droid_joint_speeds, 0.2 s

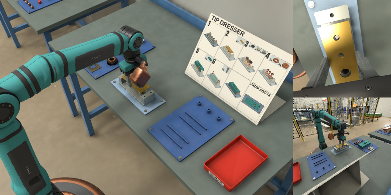R joints 12 -2 106 0 76 99, 620 -116 76, 0 0 -100, 94 -35 0, 56. Camera -177 -740 1018, 56 40 -72, 52 -85 -7

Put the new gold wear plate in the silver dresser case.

[0.00, 0.00, 0.03, 0.00, -0.04, 0.00, 0.61]
